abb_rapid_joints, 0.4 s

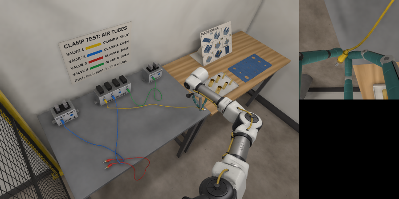R joints 61 74 -67 78 71 -94 46, 447 -714 944, -20 -22 -96, 74 -68 0, 6, tips 0 -20 198, 3 1 199, -5 1 200. Torso joints 430. Base. Camera 75 80 1955, 47 -42 -78, -59 -81 8
MoveAbsJ [60.5,74.2,-67.1,78.0,71.3,-94.4,45.7], vmax, fine, tool0;
g_MoveTo 6.3;
Set_thumb [0.0,-20.4,198.3];
Set_index [3.3,1.3,199.1];
Set_middle [-4.6,1.1,200.0];
Set_torso [429.6];
Set_base [0.0,0.0,0.0];

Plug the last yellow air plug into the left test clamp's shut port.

MoveAbsJ [61.3,75.2,-66.3,81.7,71.4,-96.5,45.8], vmax, fine, tool0;
g_MoveTo 12.8;
Set_thumb [0.0,-10.7,195.4];
Set_index [-11.5,-6.5,192.3];
Set_middle [12.1,-7.4,192.3];
Set_base [-0.1,0.1,0.0];
